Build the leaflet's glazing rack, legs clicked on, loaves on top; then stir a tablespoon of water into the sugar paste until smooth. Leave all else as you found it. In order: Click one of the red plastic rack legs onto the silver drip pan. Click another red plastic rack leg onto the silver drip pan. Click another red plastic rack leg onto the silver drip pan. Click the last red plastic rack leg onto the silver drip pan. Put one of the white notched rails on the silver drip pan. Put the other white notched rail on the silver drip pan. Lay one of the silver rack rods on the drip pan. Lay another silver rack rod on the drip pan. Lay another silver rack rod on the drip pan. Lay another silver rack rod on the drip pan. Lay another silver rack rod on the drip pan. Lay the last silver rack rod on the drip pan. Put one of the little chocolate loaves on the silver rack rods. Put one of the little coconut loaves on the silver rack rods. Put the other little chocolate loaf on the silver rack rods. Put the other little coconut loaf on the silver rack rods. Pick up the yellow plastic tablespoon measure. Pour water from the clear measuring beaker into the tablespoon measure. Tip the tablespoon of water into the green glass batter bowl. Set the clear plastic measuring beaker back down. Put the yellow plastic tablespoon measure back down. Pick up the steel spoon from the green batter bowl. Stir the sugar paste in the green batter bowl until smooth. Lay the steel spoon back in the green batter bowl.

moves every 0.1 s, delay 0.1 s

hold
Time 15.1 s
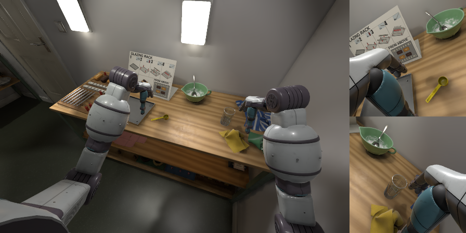C547 R590626359500600500516500599119t521487652i530630654m506630655e602646249 L462630392500600500484500401119t521513652i530370654m506370654e413642285

hold
Li501500500m501500500
Li503500500m502500500
Lm503500500
Li503499500
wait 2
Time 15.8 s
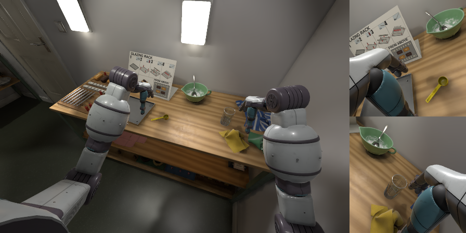C547 R590626359500600500516500599119t521487652i530630654m506630655e602646249 L462630392500600500484500401119t521514652i533370654m509370654e413642285

hold
R500498500 L500498500i500503501
R500486500 L500487500t500497501i500506501m500504500
R499474502500499500500 L497474500t500493501i500509501m500507500
R490468513500496500500 L485464495t500490501i500510500m500510500
R479473524500491500500 L472465487t500489501i500510500m500511500
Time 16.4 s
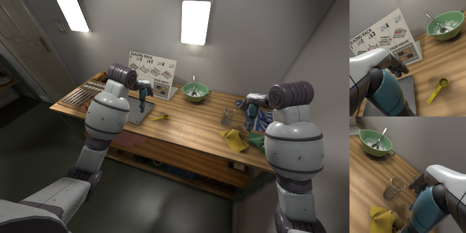C547 R590620359500600500516500599119t521487652i530630654m506630655e603644253 L461624392500600500484500401115t521511653i534377655m509374654e413640288

R467483534500488500500 L457478482t500490500i500510500m500511500
R460493539500486500500 L447494480t500490500i500510500m500511500
R458499540500485500500 L442503477t500489500i500511500m500511500
R461498537500484500500 L441503477t500489500i500511500m500511500
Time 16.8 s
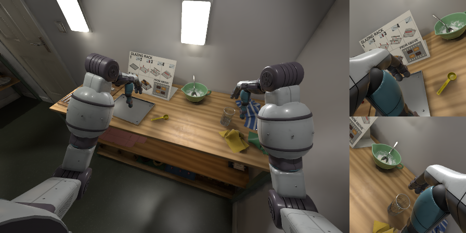C547 R578613371500600500500500600119t521486652i530630654m506630655e599638268 L446615385500600500484500401088t522497653i534390655m509387654e403637285

R467500524501480500500 L443502477t500489500i500511500m500511500e471501467
R473502512501477501500 L445502477t500490500i500511500m500511500e474500469
R483502511501480501500 L445500477t500491500i500511500m500511500e475499470
R491501515501485501500 L443499477t500491500i500505500m500505500
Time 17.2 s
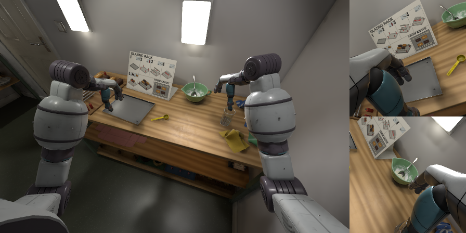C547 R564613382501600499473501596119t521486652i530630654m506630655e596633277 L422616375500600500484501401061t522484653i534404655m509401655e391638271

R495500515501490501500 L443497477t500492500i500504500m500505500
R497501509500494501500 L445496476t500499499i500503499
R499501504 L455495480t501488497i499509498m500509498
L467496485t500499500i499500500m500502500
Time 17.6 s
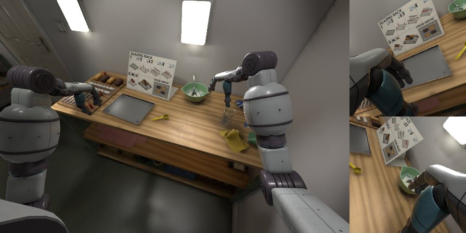C547 R561613388500600500457500590119t521486652i530630654m506630655e596629281 L396615364500600501484501401044t522475653i534412654m509410654e379636256

L481498492t500493499i500502500m500503499
L491498496t499504501i501495501m500497501e498499499
L497499499e500500502
Le500500501
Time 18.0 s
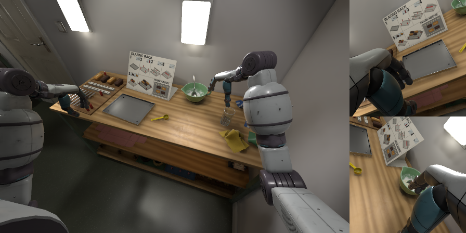C547 R561613388500600500457500590119t521486652i530630654m506630655e595630282 L389613361500600500484500401036t522470652i533414654m509413654e377636254

Li500499500
L500499500
hold
B500501499
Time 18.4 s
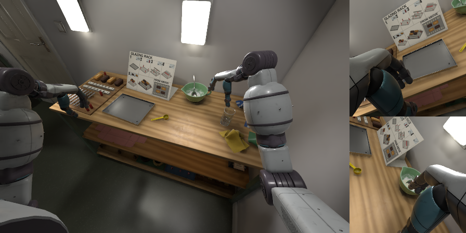C547 R561613388500600500457500590119t521486652i530630654m506630655e595630281 L389613361500600500484500401042t521473653i534411654m509411654e377636254

B501504498
B502507497
B503510496
B504513495
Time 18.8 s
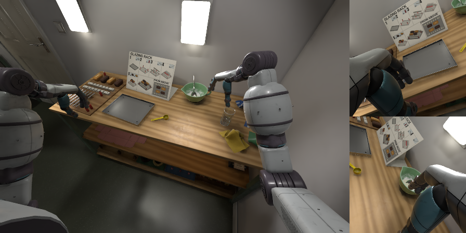C547 R560613388500600500457500590119t521486652i530630654m506630655e594630282 L389613361500600500484500401042t521473653i534411654m509411654e376636255

B505516493
B506518492
B507521491
B507524490
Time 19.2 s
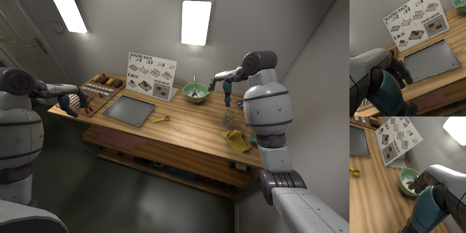C547 R560613388500600500457500590119t521486652i530630654m506630655e594630282 L389613361500600500484500401042t521473653i534411654m509411654e376636255

B508526489
B508528488
B509530487
B510532486
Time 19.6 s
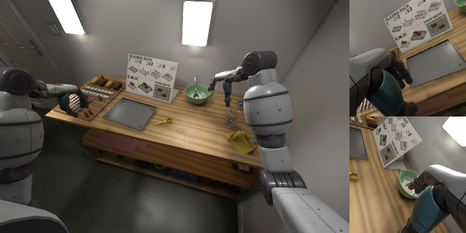C547 R561613388500600500457500590119t521486652i530630654m506630655e595630281 L389613361500600500484500401042t521473653i534411654m509411654e377636254

B511534486
B511535485
B512537484
B512538484
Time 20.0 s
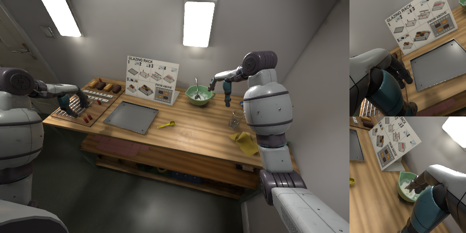C547 R561613388500600500457500590119t521486652i530630654m506630655e594630282 L389613361500600500484500401042t521473653i534411654m509411654e376635256

B512539483
B512540483
B513541482
B513541483
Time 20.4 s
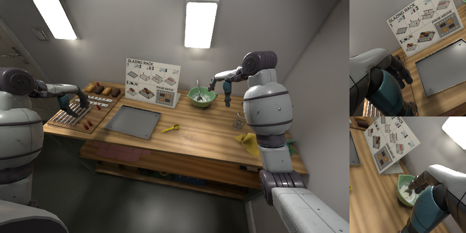C547 R561613388500600500457500590119t521486652i530630654m506630655e595630281 L389613361500600500484500401042t521473653i534411654m509411654e377636254

B513541482
B513542482
B513542482
B513541483
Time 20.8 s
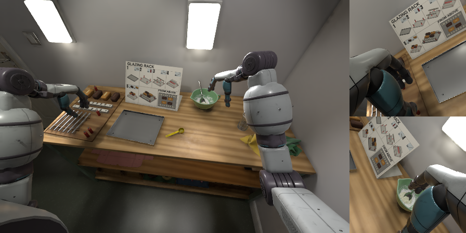C547 R561613388500600500457500590119t521486652i530630654m506630655e595630281 L389613361500600500484500401042t521473653i534411654m509411654e377635254

B513540483
B512539483
B512538484
B512537484
